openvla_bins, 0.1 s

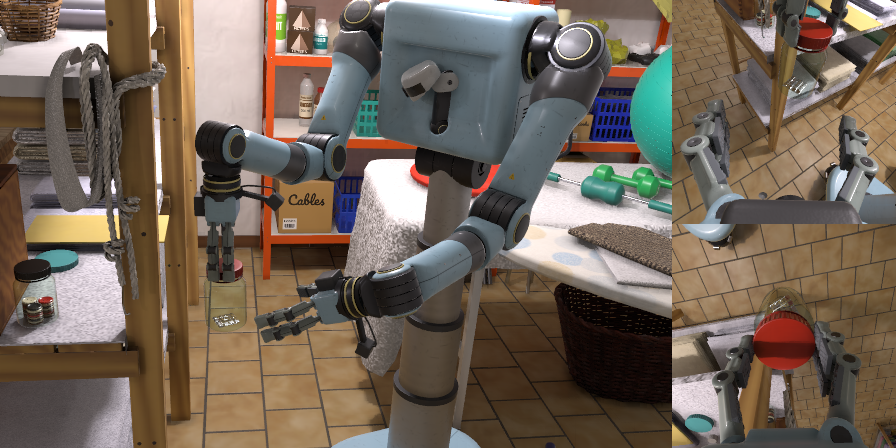R -199 78 1258, -3 93 36, 0 37 -93, 61. L -94 145 1190, -81 19 55, 45 -39 80, 104. Camera 731, 6 -92 -38

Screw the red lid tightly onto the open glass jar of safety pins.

131 128 122 129 129 126 98 121 127 134 129 125 139 255
